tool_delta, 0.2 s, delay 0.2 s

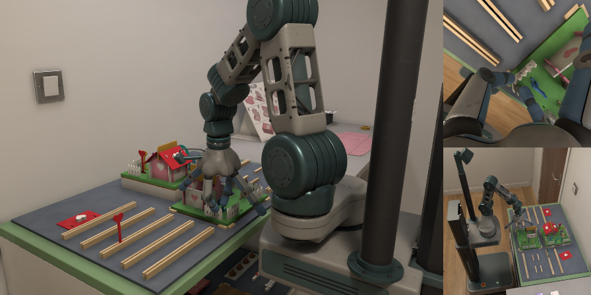R -8 402 881, 1 100 7, 56 -6 83, 17, tips 0 -18 157, 124 0 138, 0 18 157, -124 0 138. Base. Camera 470, 0 27 96, 100 0 0

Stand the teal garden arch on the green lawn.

R510516406506497475501t500501500i500500500m500500500r500500500 B500500500
